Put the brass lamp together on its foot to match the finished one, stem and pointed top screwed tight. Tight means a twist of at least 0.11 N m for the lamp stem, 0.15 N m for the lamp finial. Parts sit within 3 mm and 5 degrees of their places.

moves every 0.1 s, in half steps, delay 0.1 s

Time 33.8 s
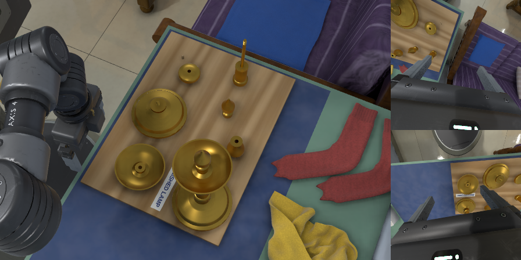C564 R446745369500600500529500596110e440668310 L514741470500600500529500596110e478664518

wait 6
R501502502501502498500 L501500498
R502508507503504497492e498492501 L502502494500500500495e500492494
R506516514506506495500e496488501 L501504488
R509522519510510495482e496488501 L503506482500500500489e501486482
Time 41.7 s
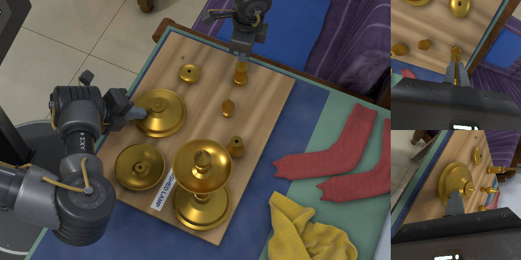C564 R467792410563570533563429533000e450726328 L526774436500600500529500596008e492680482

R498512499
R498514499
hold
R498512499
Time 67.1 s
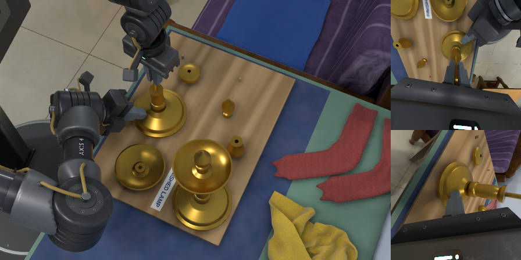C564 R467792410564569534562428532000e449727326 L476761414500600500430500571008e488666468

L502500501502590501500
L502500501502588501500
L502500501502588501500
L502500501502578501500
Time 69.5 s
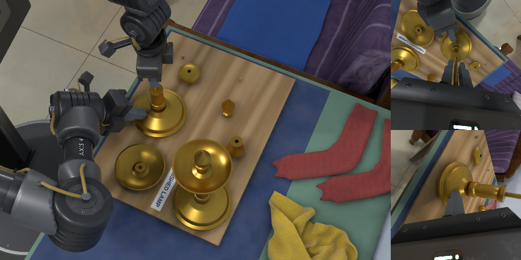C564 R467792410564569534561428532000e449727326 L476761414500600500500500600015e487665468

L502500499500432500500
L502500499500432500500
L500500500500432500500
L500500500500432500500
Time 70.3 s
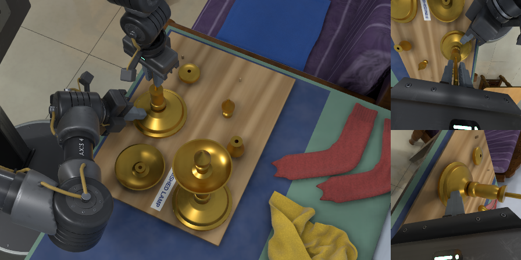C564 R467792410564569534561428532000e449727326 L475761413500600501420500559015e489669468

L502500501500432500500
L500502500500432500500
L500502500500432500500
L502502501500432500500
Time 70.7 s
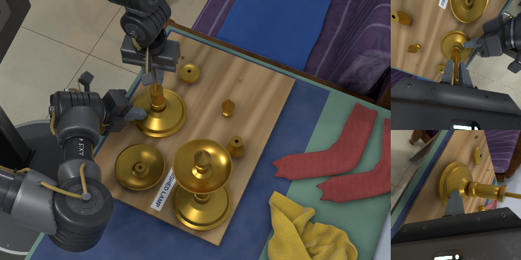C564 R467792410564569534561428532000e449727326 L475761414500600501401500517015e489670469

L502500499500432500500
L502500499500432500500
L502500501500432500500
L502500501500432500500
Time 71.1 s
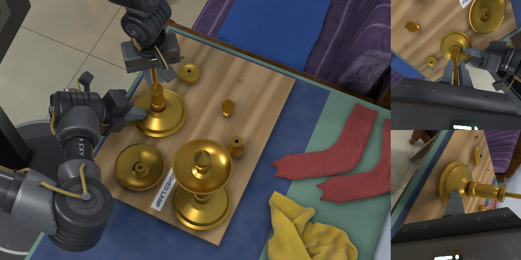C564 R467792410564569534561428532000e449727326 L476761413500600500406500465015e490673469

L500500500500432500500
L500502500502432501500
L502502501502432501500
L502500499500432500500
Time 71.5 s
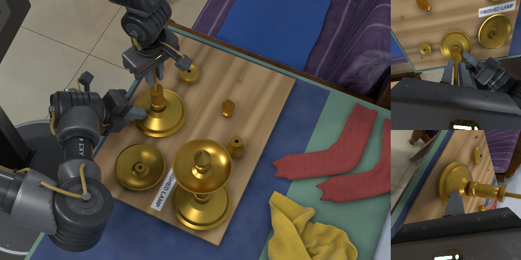C564 R467792410564569534561428532000e449727326 L476761413499600501432500427015e491674469

L502500501501432498500
L500500500501432498500
L500502500500432500500
L501502498500440500500
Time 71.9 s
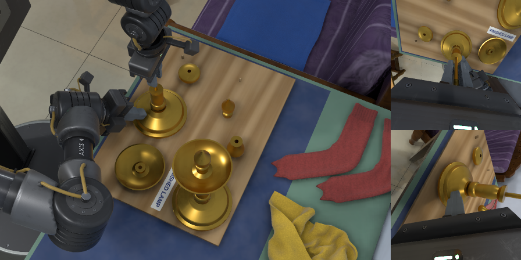C564 R467792410564569534561428532000e449727326 L476761413500600501472500404015e491676469

L502502501500464500500
L500500500500486500500
L500500500
hold
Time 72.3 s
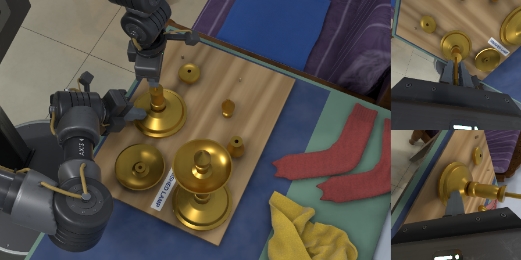C564 R467792410564569534561428532000e449727326 L476761413500600500488500401015e491677469

L502500499
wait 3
L502500501500500500485
hold
hold
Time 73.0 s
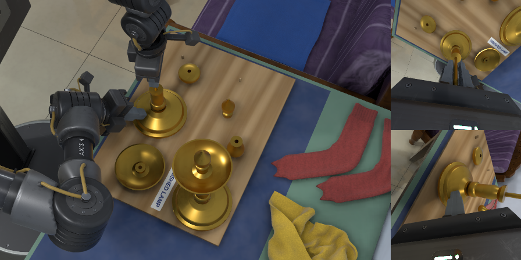C564 R467792410564569534561428532000e449727326 L476761413500600500488500401014e491676469

hold
hold
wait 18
L501502498500510500500
L501502498499540502500
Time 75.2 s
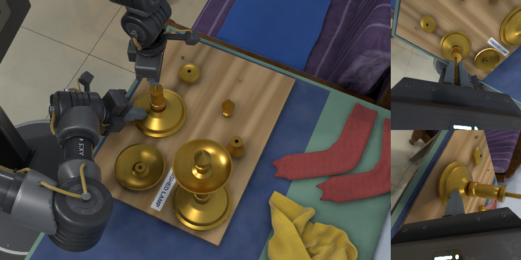C564 R467792410564569534561428532000e449727326 L476761413500600500486500401008e491677470

L501502498499570502500
L500500500499586502500
L502500501499588502500
L502500501499588502500
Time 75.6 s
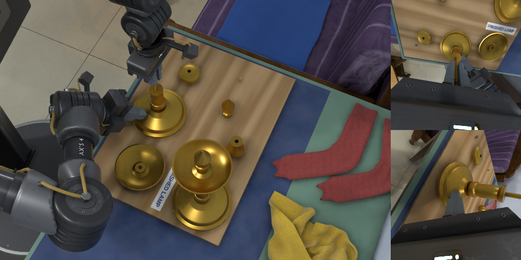C564 R467792410564569534561428532000e449727326 L476761413500600500445500416008e491676470

L500500500499588502500
L500500500499588502500
L500500500501588502500
L502500501502588501500
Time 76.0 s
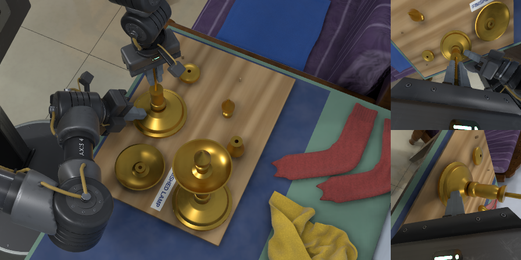C564 R467792410564569534562428532000e449727326 L476761413500600500405500469008e491675469

L502500501501588502500
L502500501501588502500
L502500501502588501500
L502500501502588501500
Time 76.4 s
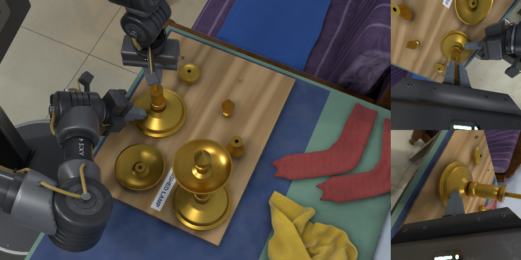C564 R467792410564569534561428532000e449727326 L476761413500600500404500528008e490674469

L502500501502588501500
L502500501502588501500
L502500501502588501500
L502500501502586501500
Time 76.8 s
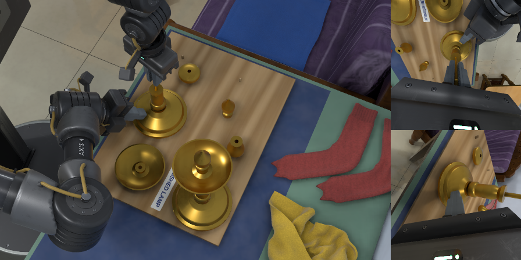C564 R467792410564569534561428532000e449727326 L476761414500600500431500572008e490673469

L502500501502586501500
L502500501502588501500
L502500501502590501500
L502500501502578501500
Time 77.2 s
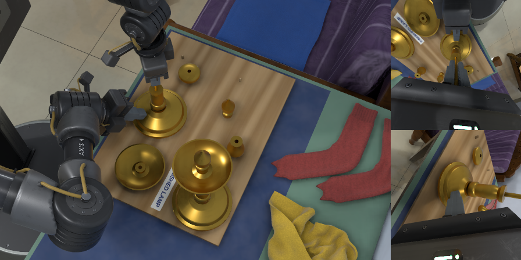C564 R467792410564569534561428532000e449727326 L476761414500600500483500599008e490673469

L502500501502548501500
hold
hold
hold
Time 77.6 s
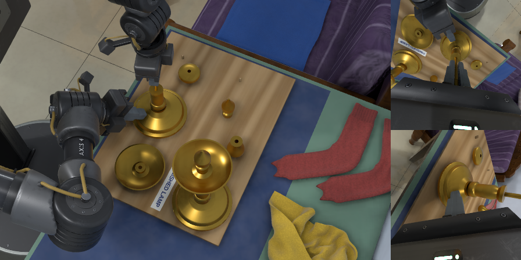C564 R467792410564569534561428532000e449727326 L476761414500600500512500599008e490672469

L502500501500500500514
L502500501500500500507
hold
hold
hold
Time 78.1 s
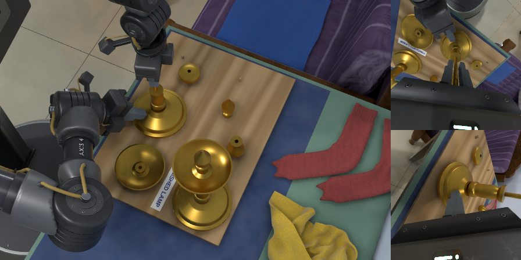C564 R467792410564569534561428532000e449727326 L476761414500600500512500599015e490672469

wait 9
L501502498500492500500
L501502498500470500500
L502500501500446500500
L502500501500434500500
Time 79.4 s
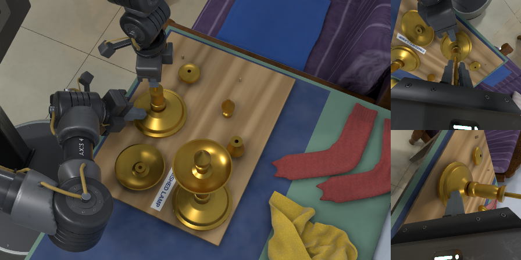C564 R467792410564569534561428532000e449727326 L476761414501600500494500600015e490673469

L502502501500432500500
L501502498500432500500
L500500500500432500500
L502500501500430500500
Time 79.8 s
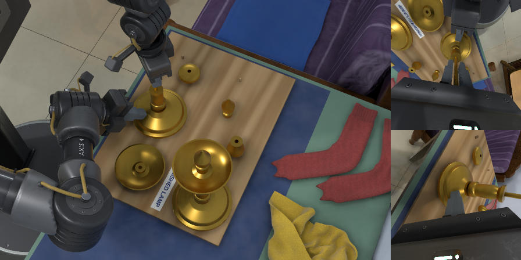C564 R467792410564569534562428532000e449727326 L476762413500600500455500589015e490674469

L502500501500430500500
L502502501500432500500
L500502500500432500500
L500500500500432500500
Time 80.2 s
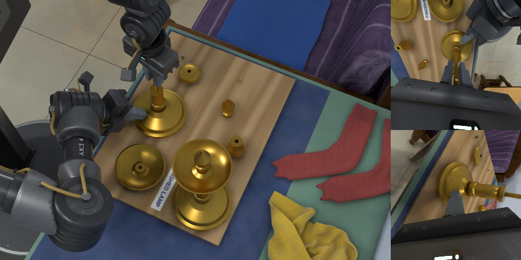C564 R467792410564569534561428532000e449727326 L476762414500600501419500559015e491675469

L502500501500432500500
L502500501500432500500
L502502501500432500500
L502500501500432500500
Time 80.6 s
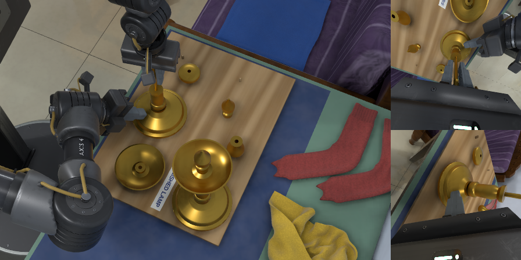C564 R467792410564569534562428532000e449727326 L476761414500600501401500511015e491677469

L501500498500432500500
L501500498500432500500
L500502500500432500500
L502502501500432500500
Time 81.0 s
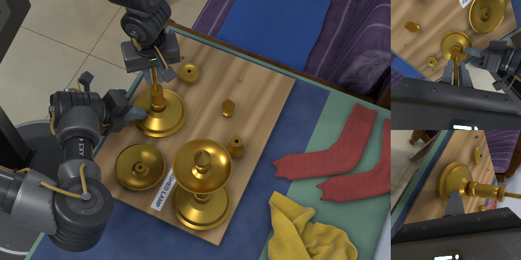C564 R467792410564569534561428532000e449727326 L476761413500600501404500471015e492678469

L502502501500432500500
L502500499500432500500
L501500498502432501500
L500500500502432501500
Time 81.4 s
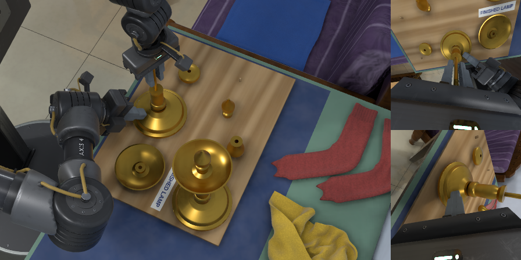C564 R467792410564569534562428532000e449727326 L476761413499600501432500427015e492680470

L500502500500432500500
L502502501500432500500
L502500501500432500500
L502500499500440500500
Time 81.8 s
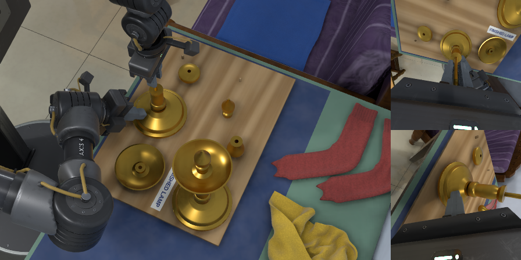C564 R467792410564569534562428532000e449727326 L476761413499600501472500404015e492682470

L501500498501462498500
hold
hold
hold
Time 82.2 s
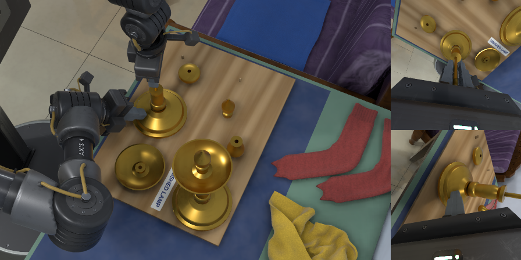C564 R467792410564569534561428532000e449727326 L476761413500600501488501401015e492682469

L502502501
hold
hold
L502500501
hold
hold
L502500501499500502485
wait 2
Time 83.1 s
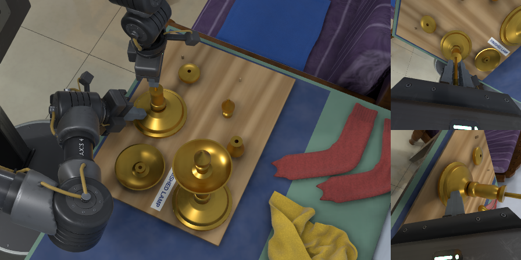C564 R467792410564569534561428532000e449727326 L476761413499600500488500401011e492682470

hold
hold
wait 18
L502502501500510500500
L502502501500540500500
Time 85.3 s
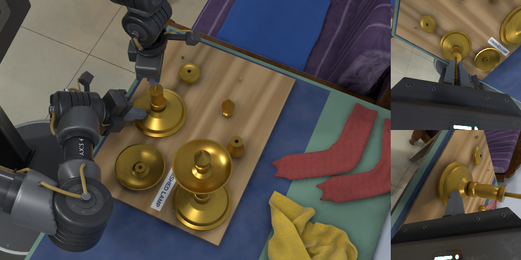C564 R467792410564569534561428532000e449727326 L476761413499600500488500401008e492682470

L502502501500568500500
L500502500500584500500
L500502500500588500500
L500502500500588500500
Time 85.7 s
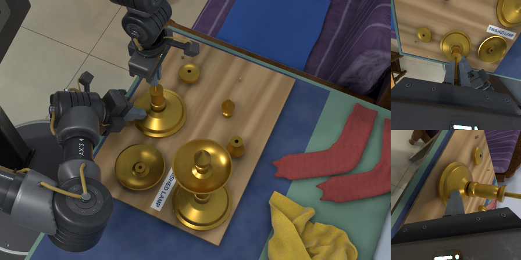C564 R467792410564569534561428532000e449727326 L476761413499600501445500416008e492681470

L502500499500588500500
L502500499500588500500
L502500499500588500500
L502500499500588500500
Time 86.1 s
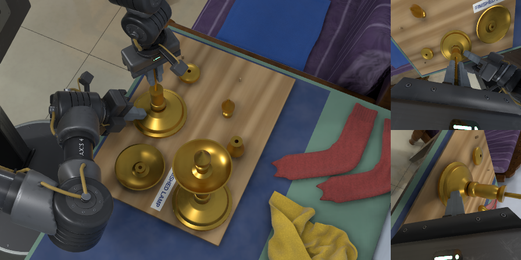C564 R467792410564569534561428532000e449727326 L476761413500600501411500455008e492681469

L502500501500588500500
L502500501500588500500
L502500501500588500500
L500500500499588502500
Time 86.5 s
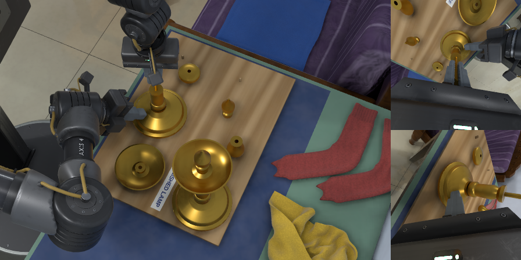C564 R467792410564569534561428532000e449727326 L476761413500600501402500520008e492680469

L500500500499588502500
L500500500499588502500
L500500500499588502500
L500500500499588502500
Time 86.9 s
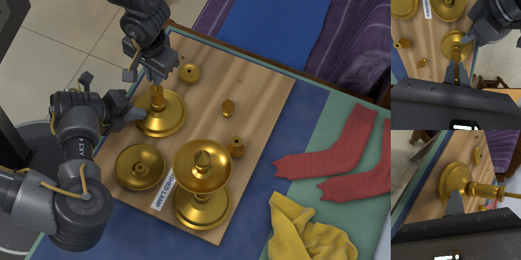C564 R467792410564569534562428532000e449727326 L476761414501600501425500566008e492679469

L502500501499588502500
L502500501499588502500
L500500500499588502500
L500500500501580502500
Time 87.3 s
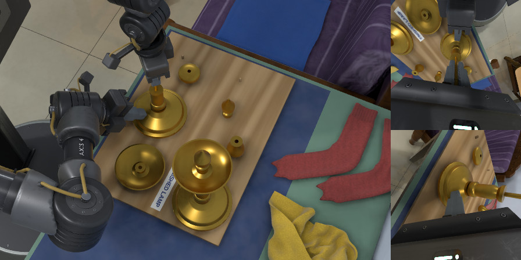C564 R467792410564569534561428532000e449727326 L476762414501600500475500597008e492678469

L502500501501550502500
hold
hold
hold
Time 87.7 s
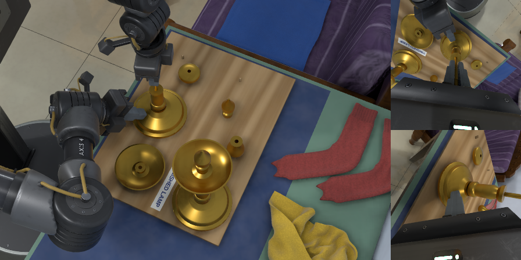C564 R467792410564569534561428532000e449727326 L476762414501600500512500599008e491678470

L502500501500500500515
L502500501500500500507
hold
hold
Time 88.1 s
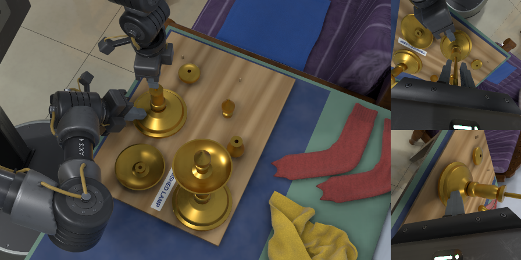C564 R467792410564569534562428532000e449727326 L476761414501600500512500599015e491678470

hold
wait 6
L501502498500492500500
L501502498500470500500
L502502501500446500500
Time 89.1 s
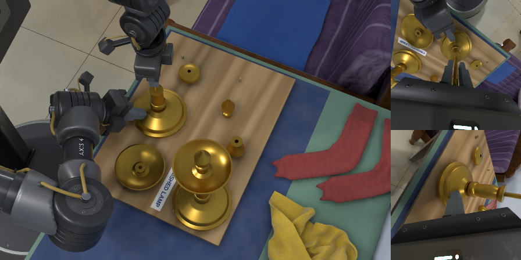C564 R467792410564569534562428532000e449727326 L476762414501600500511500599015e491678470

L502500501500434500500
L502500501500432500500
L502500499500432500500
L502500501500432500500
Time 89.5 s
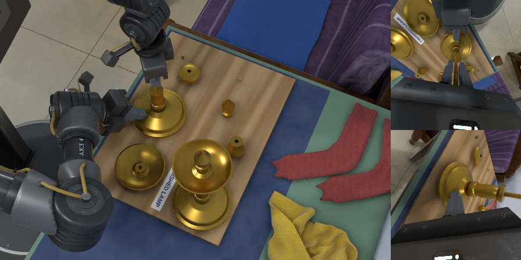C564 R467792410564569534562428532000e449727326 L476762414501600500471500596015e492679469

L500500500500432500500
L500502500500432500500
L500502500500432500500
L502500501500432500500
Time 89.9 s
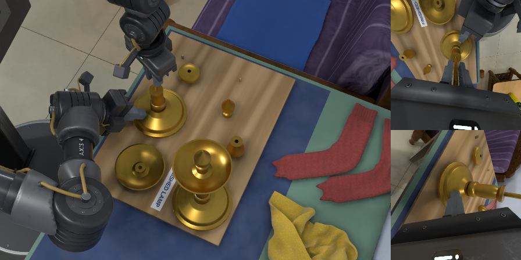C564 R467792410564569534562428532000e449727326 L476762414501600501427500569015e492681469

L502500501500432500500
L502500501500432500500
L502502501500432500500
L502500501500432500500
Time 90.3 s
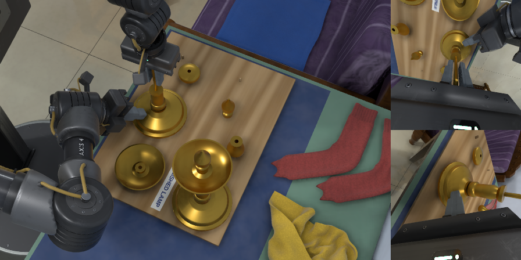C564 R467792410564569534562428532000e449727326 L476761414500600501404500529015e492682469

L500500500500432500500
L500500500500432500500
L500502500500430500500
L502502501500432500500
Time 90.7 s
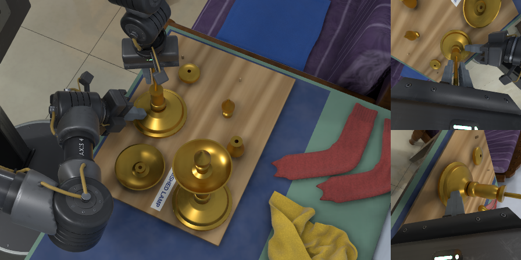C564 R467792410564569534562428532000e449727326 L475761414500600501402500482015e493683469

L502502499500432500500
L501500498502432501500
L501500498502432501500
L502500501500432500500
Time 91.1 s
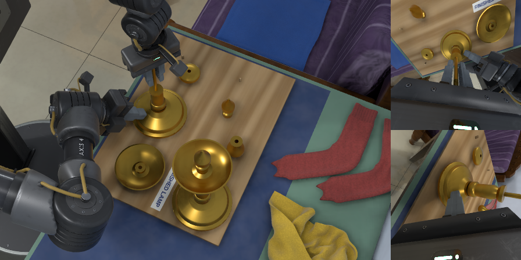C564 R467792410564569534562428532000e449727326 L476762413499600501417500445015e493683469

L502502501500432500500
L502502501500432500500
L502500501500432500500
L502500501500432500500
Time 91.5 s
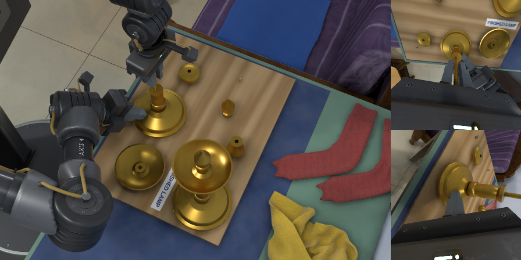C564 R467792410564569534562428532000e449727326 L476762413499600501450500413015e493683470

L502500501500440500500
L501502498500462500500
hold
hold
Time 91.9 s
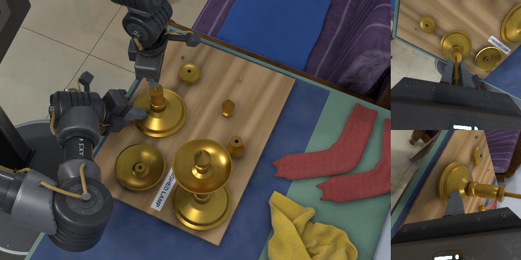C564 R467792410564569534562428532000e449727326 L476762413499600500488500401015e493684470

L502500501
hold
hold
hold
L502500501500500500485
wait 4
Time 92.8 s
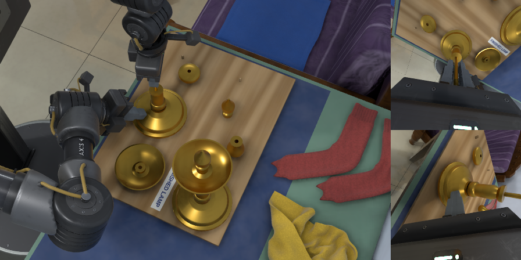C564 R467792410564569534562428532000e449727326 L476761413499600500488500401015e493683470

hold
hold
hold
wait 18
L502502501502510501500
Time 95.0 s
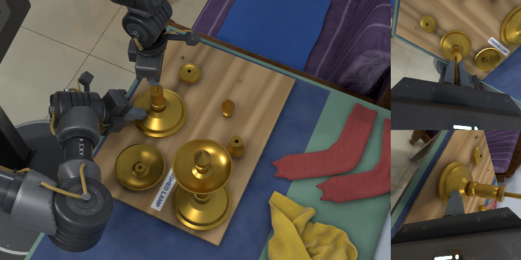C564 R467792410564569534562428532000e449727326 L476761413499600500488500401008e493683470

L502502501502540501500
L502502501500570500500
L502502501500584500500
L500502500500588500500
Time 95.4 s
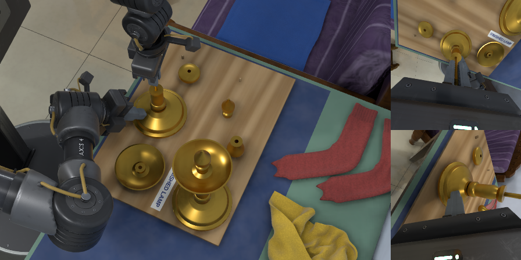C564 R467792410564569534561428532000e449727326 L476762413499600501458500409008e493683470

L500502500500588500500
L502502501500588500500
L502500501500588500500
L502500501500588500500
